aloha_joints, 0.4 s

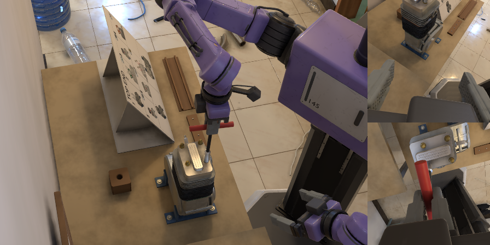R joints 124 59 81 121 74 122 -120, 392 -197 448, 0 0 -100, -62 -78 0, 13. L joints 107 65 70 124 -27 -53 -47, 395 63 365, -10 -80 -59, -99 13 0, 94. Torso joints 824. Base. Camera 1100 268 1592, -47 -37 -80, -66 75 5
[1.859, 1.128, 1.226, 2.169, -0.476, -0.926, -0.826, 1.00, 2.168, 1.021, 1.419, 2.114, 1.284, 2.128, -2.100, 0.14, 0.824, 0.000, 0.000, 0.000]

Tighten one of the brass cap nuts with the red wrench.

[1.857, 1.130, 1.226, 2.170, -0.476, -0.926, -0.829, 1.00, 2.098, 1.032, 1.491, 2.117, 1.242, 2.171, -1.169, 0.11, 0.825, 0.000, 0.000, 0.000]
